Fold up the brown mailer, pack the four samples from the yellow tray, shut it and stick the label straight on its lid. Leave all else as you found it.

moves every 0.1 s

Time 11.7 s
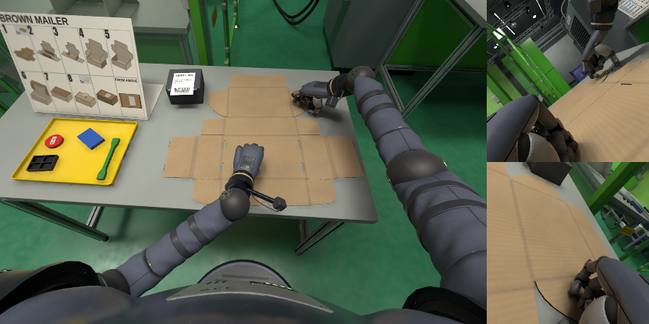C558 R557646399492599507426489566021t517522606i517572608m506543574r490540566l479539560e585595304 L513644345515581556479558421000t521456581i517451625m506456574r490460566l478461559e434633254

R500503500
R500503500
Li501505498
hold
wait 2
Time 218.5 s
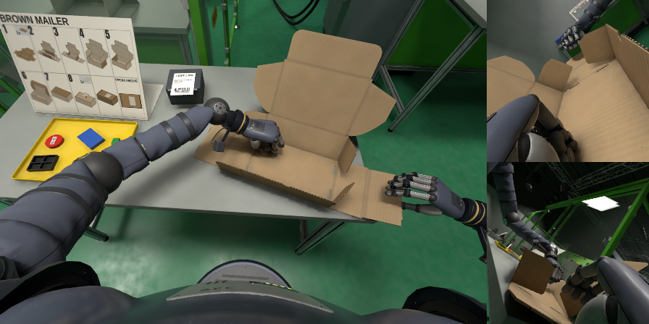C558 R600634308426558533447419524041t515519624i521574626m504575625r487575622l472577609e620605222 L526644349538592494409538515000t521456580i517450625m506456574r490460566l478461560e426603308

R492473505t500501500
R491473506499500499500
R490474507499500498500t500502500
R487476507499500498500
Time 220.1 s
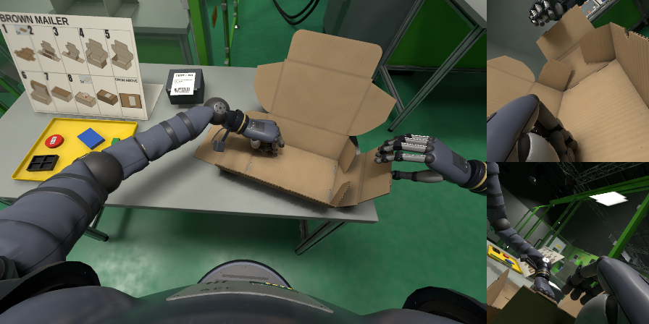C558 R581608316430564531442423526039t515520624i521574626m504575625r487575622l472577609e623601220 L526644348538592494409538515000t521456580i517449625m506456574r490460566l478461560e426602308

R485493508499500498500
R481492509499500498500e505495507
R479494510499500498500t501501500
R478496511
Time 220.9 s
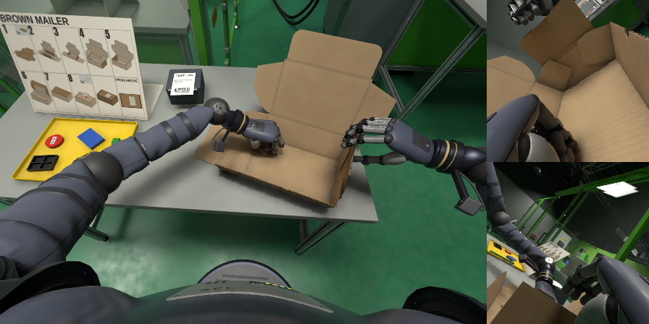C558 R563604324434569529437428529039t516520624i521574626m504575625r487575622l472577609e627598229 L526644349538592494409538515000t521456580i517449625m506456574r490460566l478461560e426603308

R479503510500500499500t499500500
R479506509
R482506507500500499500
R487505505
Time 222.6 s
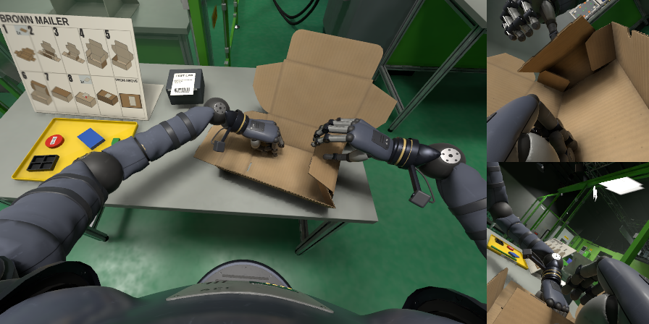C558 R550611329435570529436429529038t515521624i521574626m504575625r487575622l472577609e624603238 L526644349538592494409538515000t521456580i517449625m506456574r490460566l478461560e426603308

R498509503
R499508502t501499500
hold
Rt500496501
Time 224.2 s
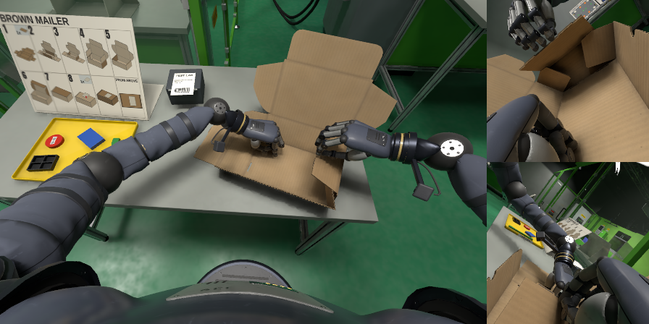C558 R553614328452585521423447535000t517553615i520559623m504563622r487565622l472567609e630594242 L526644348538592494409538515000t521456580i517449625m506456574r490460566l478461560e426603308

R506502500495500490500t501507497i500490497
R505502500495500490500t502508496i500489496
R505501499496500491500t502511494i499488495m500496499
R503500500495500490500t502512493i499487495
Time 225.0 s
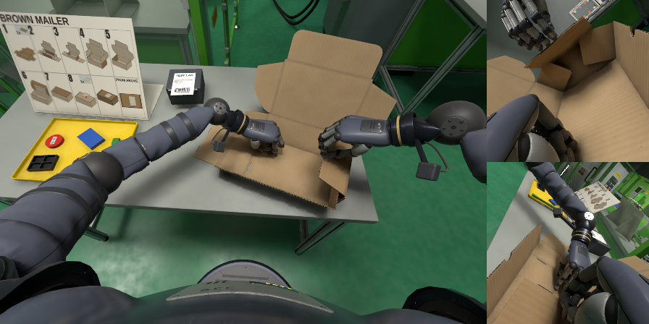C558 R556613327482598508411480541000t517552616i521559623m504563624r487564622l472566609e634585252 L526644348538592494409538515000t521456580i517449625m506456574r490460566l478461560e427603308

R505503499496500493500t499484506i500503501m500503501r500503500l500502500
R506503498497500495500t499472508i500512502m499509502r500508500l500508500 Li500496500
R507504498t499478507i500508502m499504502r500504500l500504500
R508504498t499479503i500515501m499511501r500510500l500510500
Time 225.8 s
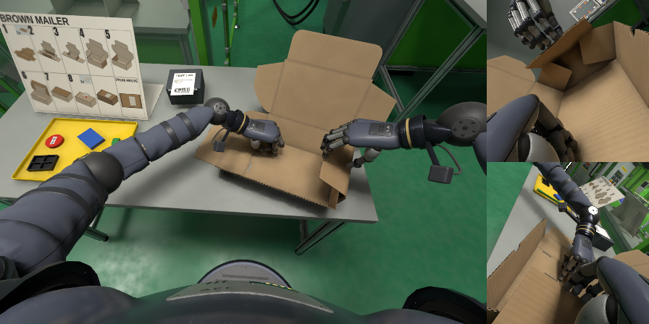C558 R561614324482598507411481541049t515518625i521581625m504583625r487577622l472579610e636580249 L526644349538592494409538515000t521456580i517449625m506456574r490460566l478461560e427603308

R508508498504500509500t500496499i501508499m500501499r500504500l500504500
R506509498505500511500t500488500i501515499m500509499r500511500l501511499e505490481
R504509499505500512500t500489500i500513499m500510499r500511499l501510498 Li499496500
R502509499505500513500i500504500
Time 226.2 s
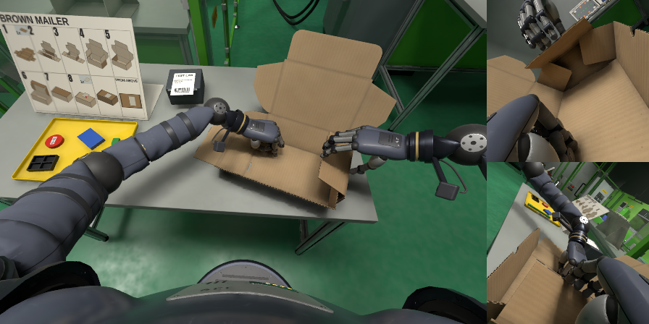C558 R563617323466593515415463538074t515506625i521597624m504594624r487589622l473592608e637577241 L526644348538592494409538515000t521456580i517450625m506456574r490460566l478461560e426603308

R501508500506500515500i499496501m500505500r500504500l500503499
R502508500507500515500t500496500i500496501m500504501r500503500l500503499
R503508501507500514500m500502501
R502508501506500514500t500497500m500497501r500502500
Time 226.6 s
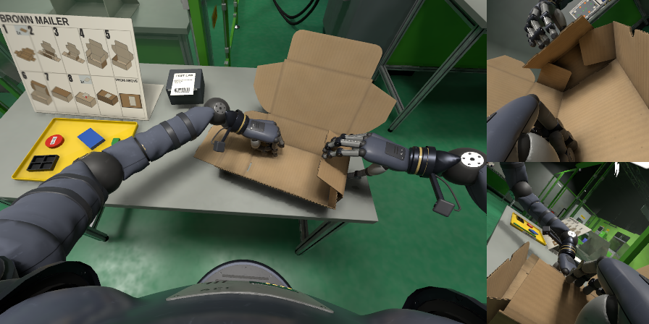C558 R563619323447582524426442533081t515500625i521594625m504599625r487593622l473595607e634586234 L526644349538592494409538515000t521456580i517450625m506456574r490460566l478461560e426603308

R501506501505501513500t501497500i500500501m500497501r500503500l500502499
R501506501504501510500
R501506501503500507500t501499500m500497500
R500504502502500504500t500502500m500499500r500498500l500499500
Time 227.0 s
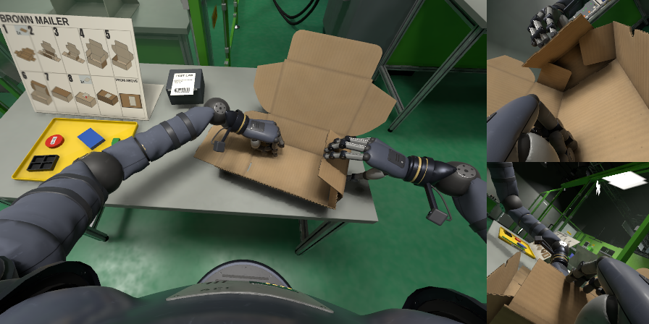C558 R563621323437572528434431530086t515496624i521596626m504599625r487595622l473594607e628596230 L526644349538592494409538515000t521456580i517450625m506456574r490460566l478461560e426603308

R500503502501500502500t500513501i500494500m500496500r500497500
Rt500524501i499489501m500494500
Rt501530500i499485501m500491500
Rt501519500i500492501m500495500l499503499
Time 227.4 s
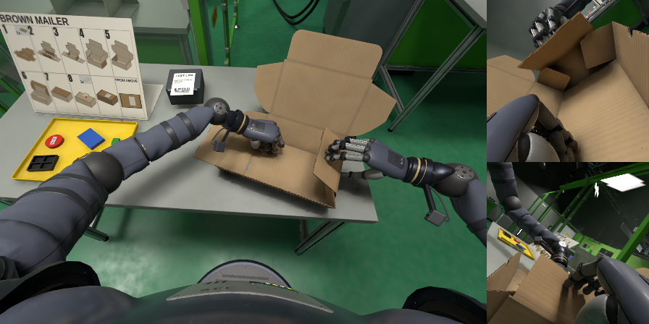C558 R562621323436572529435430530058t515515625i520585627m504592625r487593622l474590609e627597230 L526644348538592494409538515000t521456580i517450625m506456574r490460566l478461560e426603308

Rt501508499i500494499m500495500r500493500l499498501
Rt500501499i500496499m500494500r500489500l499493501
R499500501t500500499i500497499 Li499495501
Rt500501499i500496499m500495499r500492500l500492500
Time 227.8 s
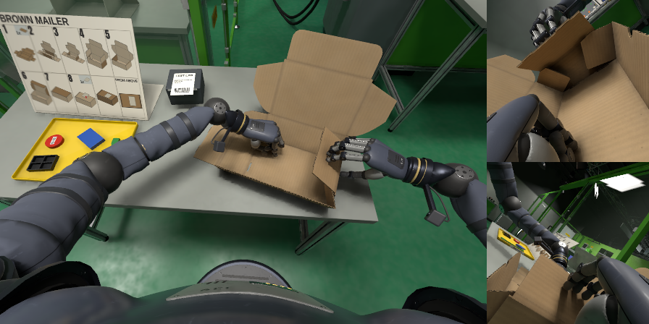C558 R562621323436572529435430530054t515515624i520582626m504586625r487582622l473584610e627597230 L526644348538592494409538515000t521456580i517450625m506456574r490460566l478461560e426603308

Rm500496500r500495500
Rt500501500r500496500l500496499
Rr500497500
Rm500498500r500497500l500498500
Rt500501500
hold
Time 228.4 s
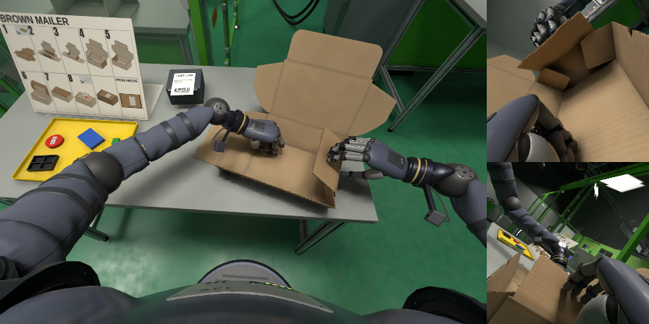C558 R562621323436571529435430530052t515514624i521580625m504583625r487576622l473578609e627597229 L526644348538592494409538515000t521456580i517449625m506456574r490460566l478461560e426603308

Rm500499500
hold
Rt501500500
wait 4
L501502498i499495501
L502493498500500501500
L502481498501499499500
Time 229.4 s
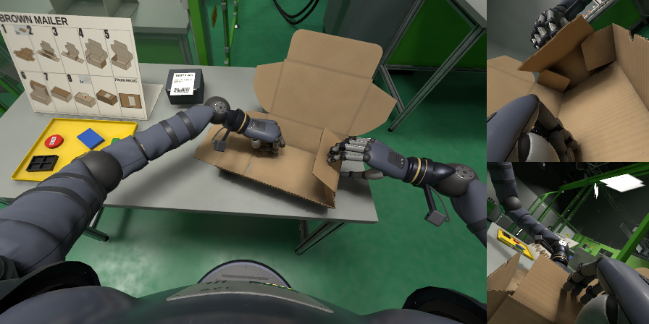C558 R562621323436571529435430530052t516514624i521579625m504583625r487576622l473578609e627597229 L526641347537593494409538515000t521456580i517449625m506456574r490460566l478461560e425602308

Rt499500500 L500472498502497497500i500499500
L498471496502496496500i500502499
Rt499497500i500505501m500503500r500504500l500502500 L499474495502496496500i500502499
Rt500485500i500515501m500512500r500520500l499519497 L500478494502496496500i500499500
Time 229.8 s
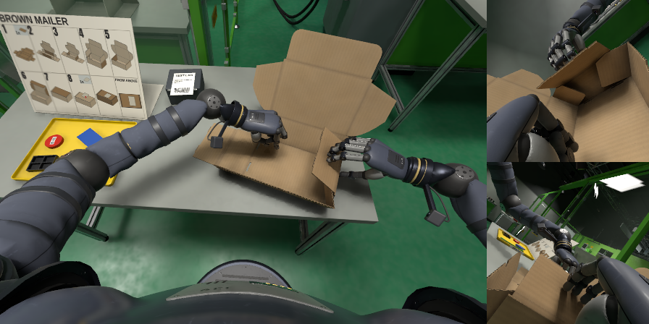C558 R562621323436571529435430530055t515513624i521582625m504584625r487578622l473579609e627597229 L526629346542591500410542511000t521456580i517454624m506456574r490460566l478461560e420600307

L500480492503496496500i500498501e486495497
Rt500495500i500504500m500502500r500508500l500508499 L499483489503496496500i500498501
Rt500495500i500504499m500504500r500504499l501503499 L499485486504497495500
L500486477506497493500
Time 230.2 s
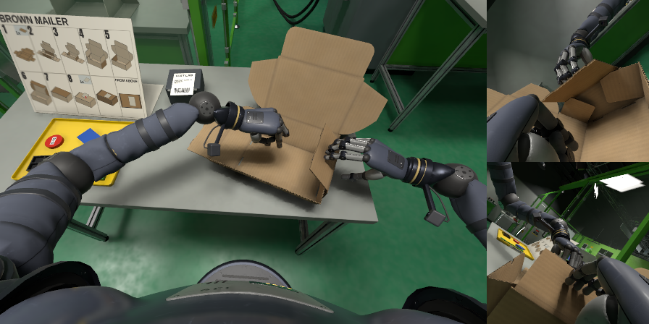C558 R562621323436571529435430530074t515503625i521591626m504592625r487592622l472593608e627598229 L526623342547588506412547508000t521456580i517452625m506456574r490460566l478461560e414599305

Rm500505500 L500486468508497492500
Ri500501500 L500489462508497492500
L500493460508498492500
L501497460508498492500
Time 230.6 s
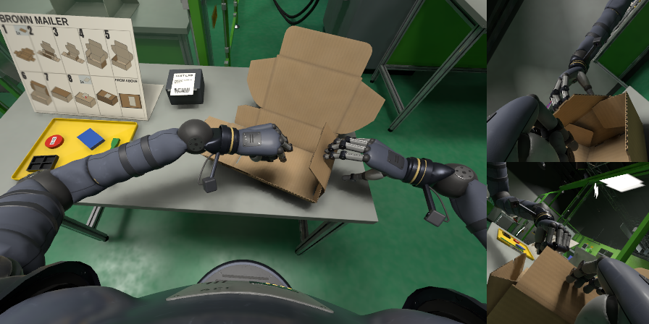C558 R562621323436571529435430530083t515498625i521595625m504597625r487595621l473596607e627598229 L526617325558579520419557512000t521456580i517452625m506456574r490460566l478461560e405602297

L503500461508498492500
L505503462508499493500
Rm500499500 L507507463508499493500
L510511464509499493500
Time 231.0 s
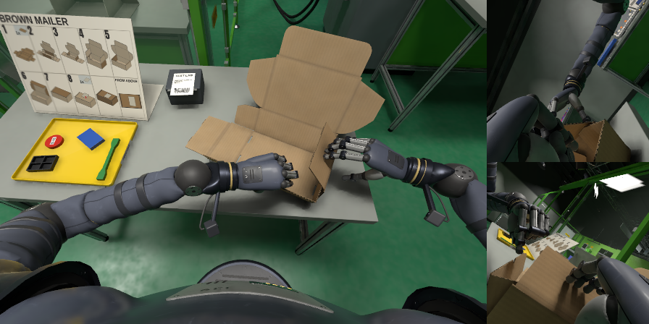C558 R562621323436571529435430530083t515498625i521595625m504597625r487595621l473596607e627598229 L529619309566569531425564517000t521456580i517452625m506456574r490460566l478461560e403612283

L513514468509499493500
Rm500498500 L515521480506499495500
L515528492503500497500
Rm501498500 L511526498
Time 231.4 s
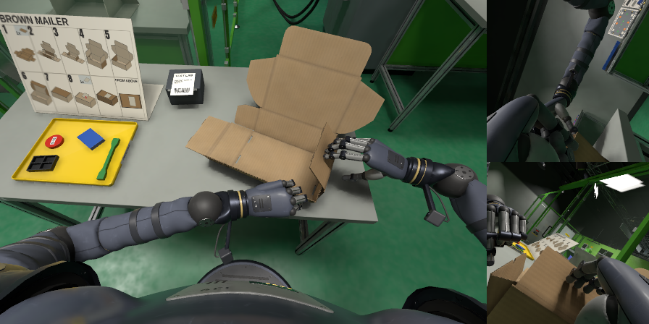C558 R562621323436571529435430530082t515498625i521595625m504596625r487595621l473596607e627598229 L535627301570562537429567522000t521456580i517452625m506456574r490460566l478461560e407620273

L507519500
L504510500
L501504500
hold
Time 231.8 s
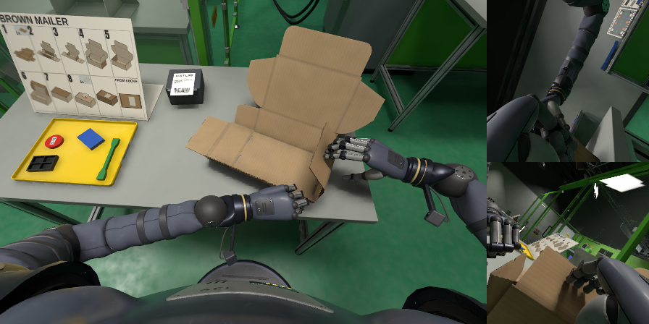C558 R562621323436571529435430530082t515498625i521595625m505595625r487595621l473596607e627598229 L537632301570561537429567522000t521456580i517452625m506456574r490460566l478461560e409620274

Rm500499501
hold
Rm499499501
hold
Rm499499500 L499499499
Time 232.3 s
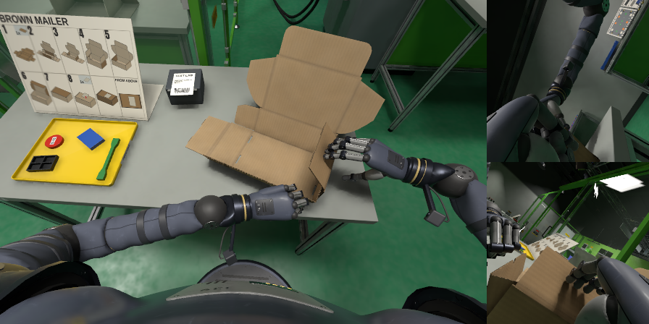C558 R562621323436571529435430530082t515498625i521595625m504595626r487595621l473596607e627598229 L537632301570562537429567522000t521456580i517452625m506456574r490460566l478461560e409620274

hold
L500500500
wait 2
L495491497
L489482494
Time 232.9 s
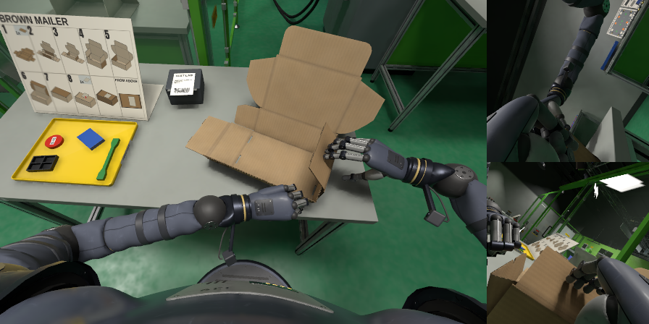C558 R562621323436571529435430530081t515498625i521595625m504595626r487595621l473596607e627598229 L536631300570562537429567522000t521456580i517452625m506456574r490460566l478461560e408620273

Rm500500499 L481477492499499499500
L474476492496498499500
L472483496491497498500
L473492501486496497500
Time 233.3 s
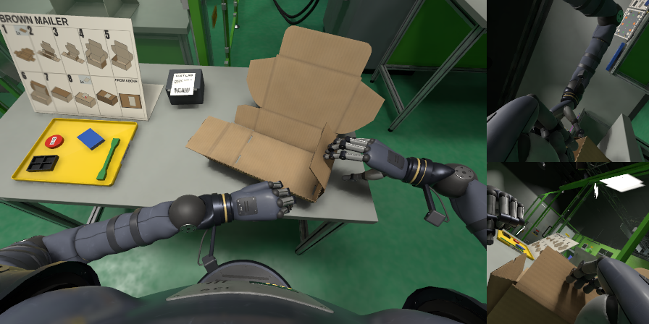C558 R562621323436571529435430530081t515498625i521595625m504594625r487595621l473596607e627598229 L527622298570562535430569518000t521456580i517452625m506456574r490460566l478461560e399616267

Rm501501500 L474496505484496497500
L474496506485496497500
Rm501501501 L474497507485495496500
L474499507484495496500
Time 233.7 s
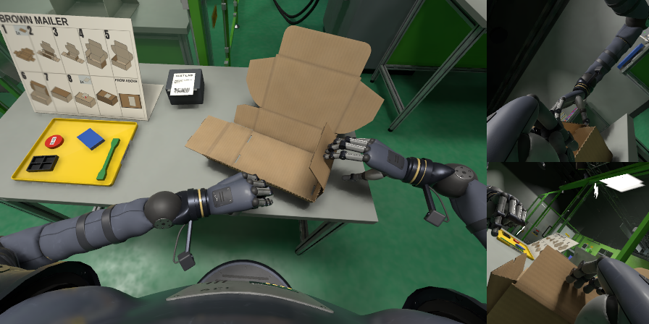C558 R562621323436571529435430530082t515498625i521595625m504595625r487595621l473596607e627598229 L514620300571566524433574494000t521456580i517452625m506456574r490460566l478461560e388607266

Rm500500501 L474499507484496497500
L474499509485496497500
L473499511485495497500
L471499513485495497500
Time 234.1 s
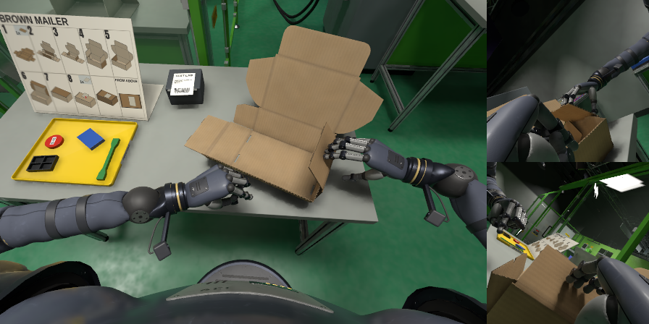C558 R562621323436571529435430530082t515498625i521595625m505596626r487595621l473596607e627598229 L503619303573567513438573472000t521456580i517452625m506456574r490460566l478461560e377590271

Rm499499500 L471499514484495497500
L471500516484496497500
L472501517484496497500
L473500519485496497500
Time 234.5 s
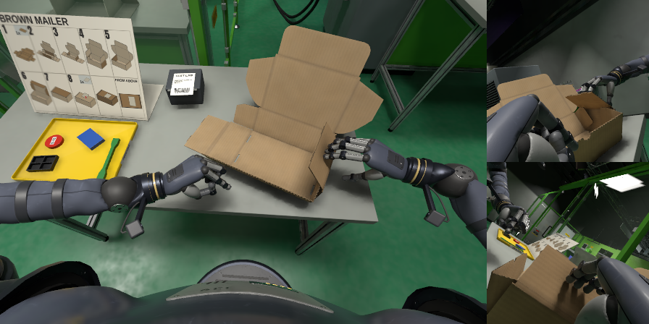C558 R562621323436571529435430530082t515498625i521595625m504595625r487595621l473596607e627598229 L490619309576565502444567451000t521456580i517452625m506456574r490460566l478461560e372573275

L473499521484495497500
L473499525484495497500
L473499528484496497500
L473499531484496496500
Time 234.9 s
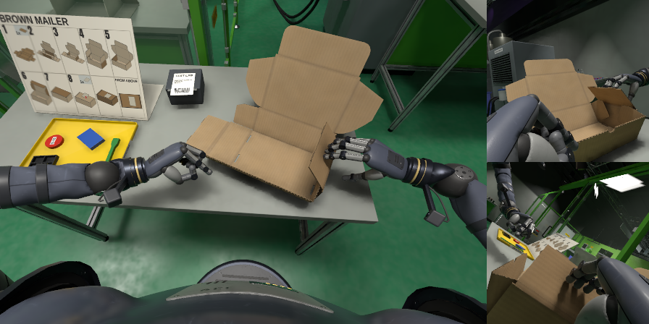C558 R562621323436571529435430530082t515498625i521595625m504595625r487595621l473596607e627598229 L478619320579561493451555433000t521456580i517452625m506456574r490460566l478461560e370564274

L473500533484495496500
L473500534485495497500
L478500530488496498500
L485501522491498499500
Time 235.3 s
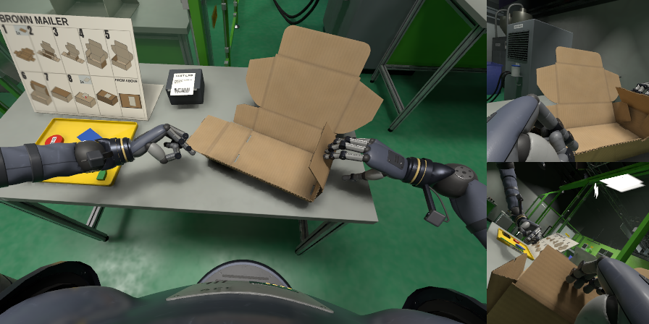C558 R562621323436571529435430530082t515498625i521595625m504595625r487595621l473596607e627598229 L467618334582555486458542419000t521456580i517452625m506456574r490460566l478461560e370560277

L492501512495499499500
hold
hold
hold
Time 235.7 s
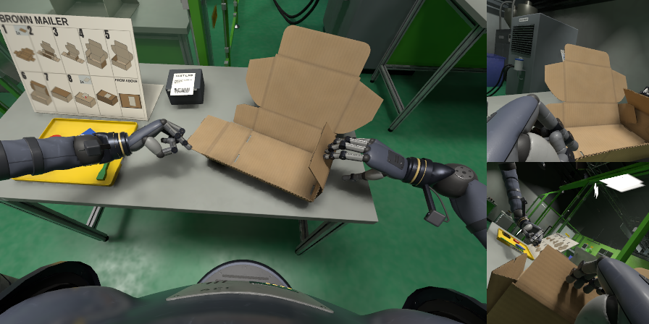C558 R562621323436571529435430530082t515498625i521595625m504595625r487595621l473596607e627598229 L465618337583553484459538417000t521456580i517452625m506456574r490460566l478461560e371559278

Rm500499499
hold
Rm501499500 Lt500500502i499497501m500500501
Rm501500500 Lt499501516i499483504m500499510r500501505l500501501
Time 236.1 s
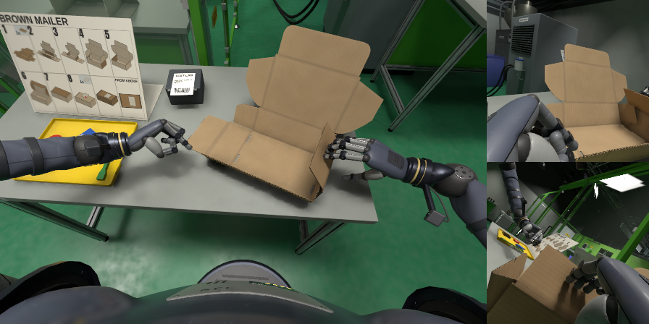C558 R562621323436571529435430530081t515498625i521595625m504595625r487595621l473596607e627598229 L465619337583553484459539417000t521456581i517450625m506456575r490460566l478461560e371559278

Lt497518538i500468505m499487534r499498526l501503514
Lt495546542i503451500m498457548r498472551l499490538
Lt495552528i503463498m498443540r497444550l495457546
Rm500501501 Lm499449518r499443530l493434528
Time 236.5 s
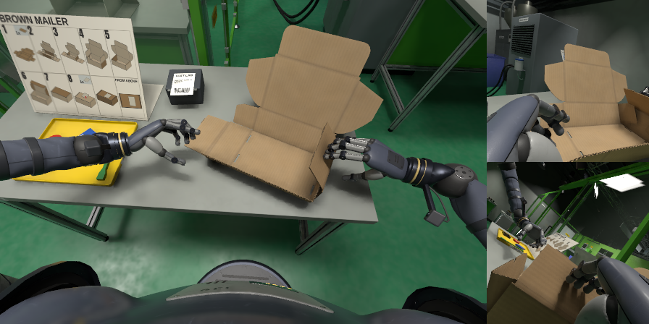C558 R562621323436571529435430530081t515498625i521595625m504595625r487595621l473596607e627598229 L465619337583553484459539417079t516501626i519403627m504411626r488425622l475440606e371559278

Lt499517498i502488497m500477504r500462507l496448508
Lt500507498m500490499r500485499l499474495
Lm500496499r500489498l500492497
Ll500494497
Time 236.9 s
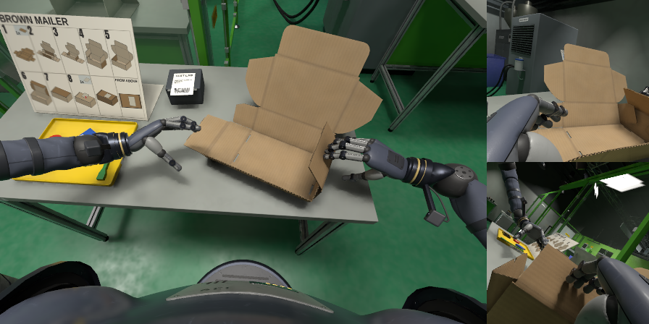C558 R562621323436571529435430530082t515498625i521595625m504595626r487595621l473596607e627598229 L465619337583553484459539417096t516511623i521396625m504395625r488397622l472399604e371559278

Rm499500500 L503501499t500495501i500501500m500500499r500499499l500499499
L507504498t500483504i500507502m500504501
L513509497t499494501i500507500m500508500r500507500l500507503
L518513497t500496499i501507499m500512500r500510500
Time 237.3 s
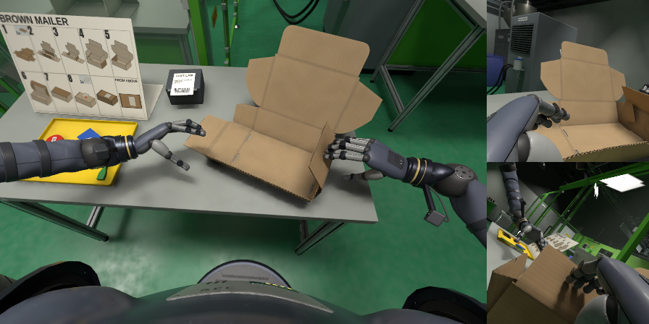C558 R562621323436571529435430530082t515498625i521595625m504595626r487595621l473596607e627598229 L469621336583553484459539417084t515501626i520404627m504400625r488400622l472401605e372561280

L522515496t500496498i501506498m500511499r500512500l500509505e508511514
Rm500499500 L523515496t500493499i500509499m500512500r500512500l500511504
L524515496t500489500i500512500m500512500r500512500l500513503
L523516496t500488500i500514500m500512500r500512500l500512501
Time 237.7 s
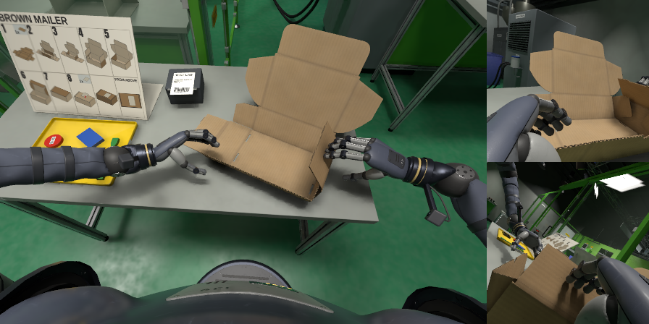C558 R562621323436571529435430530082t515498625i521595625m504595625r487595621l473596607e627597229 L480627334583553484459538417063t515493624i521416625m504415625r488415622l472415609e376567286

L520514496t500488500i500513500m500512500r500512500l500512500
L516510497t500490500i500507500m500511500r500511500l500504500
L510507498t500491500i500504500m500505500r500505500l500505500
L504503499t500497500i500503500m500504500r500503500
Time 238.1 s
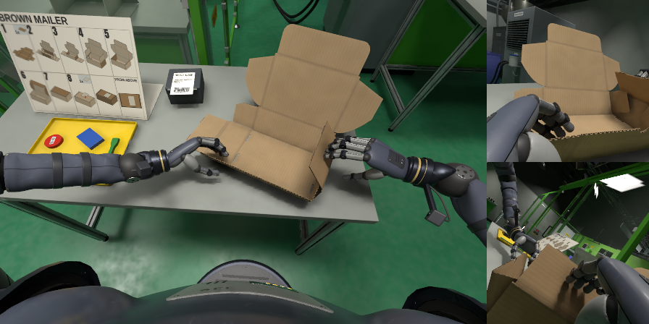C558 R562621323436571529435430530082t515498625i521595625m504595625r487595621l473596607e627597229 L486632333583553484459538417040t515481624i521426625m504426625r488426622l472423609e379573288

Rm501500500 Lt500497500m500502500
Lt500496499i500503500
Lt501485497i500507499m500504499
L500498500499500500500t500496500i500504500m500505500r500505500l500505500
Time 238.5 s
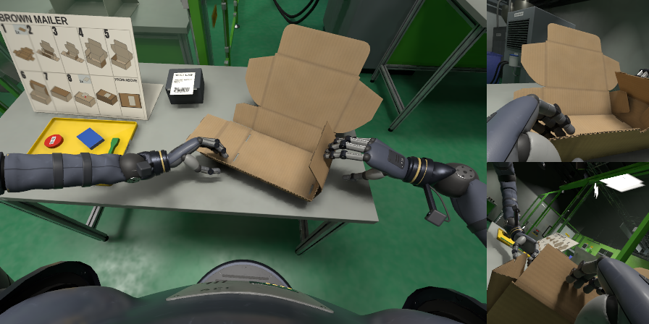C558 R562621323436571529435430530082t515498625i521595625m504595625r487595621l473596607e627597229 L486632333583553484459538417027t516472623i521431625m504429625r488427622l472425609e379573288

L500496500t500498500i500504500
L500496500t499501502i500502501m500504501r500505500l500505500
Li500504501m500504501r500505500l500505500
Lt500497500i500504500m500505500r500505500l500505500
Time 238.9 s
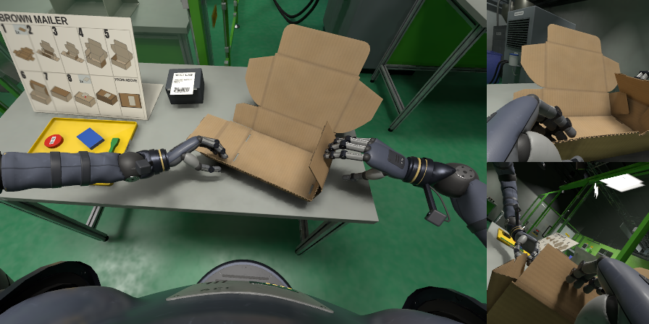C558 R562621323436571529435430530082t515498625i521595625m504595625r487595621l473596607e627597229 L486630333583553484459538417023t515472625i521435626m504435626r488434622l472432609e379572288

Rm499500500 Lt500495500i500506500m500506500r500505500l501505500
Lt500495500i500506500m500506500r500505500l501506500
Lt500496500i500505500m500505500r500505500l500505500
Lt500495500i500506500m500506500r500505500l500505500
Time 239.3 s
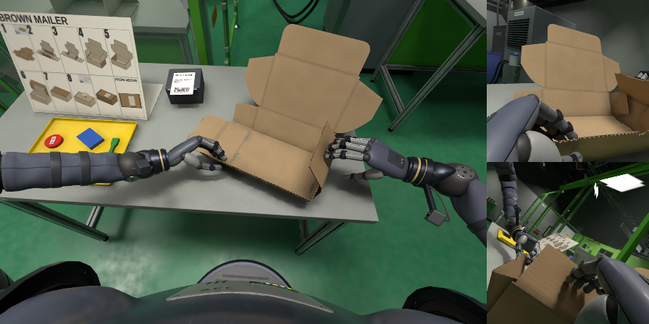C558 R562621323436571529435430530082t515498625i521595625m504595625r487595621l473596607e627597229 L486630333583553484459538417011t515467625i521441626m504441626r488440622l472439609e379572288

L500500500499500500500t500495500i500506500m500506500r500505500l500505500
L500500501497500501500t500495500i500506500m500506500r500505500l500505500
L500501503494500503500t500495500i500506499m500500499r500505500l500505500
L501501504492500504500t500495500m500498499r500505500l500505500
